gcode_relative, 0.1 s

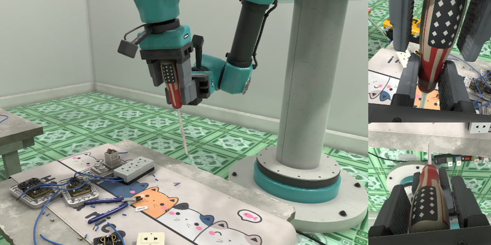R 674 12 550, -24 -1 -97, 35 -93 -7, 52. L 654 8 511, 92 36 -14, 35 -93 -9, 27. Camera 1073 484 660, -64 -70 -32, -74 67 1

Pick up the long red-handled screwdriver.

T1 G91 G1 X0.0 Y0.0 Z0.0 A0.0 B0.0 C0.0 S12.2
T2 G91 G1 X0.0 Y0.0 Z0.0 A0.0 B0.0 C0.0 S0.0
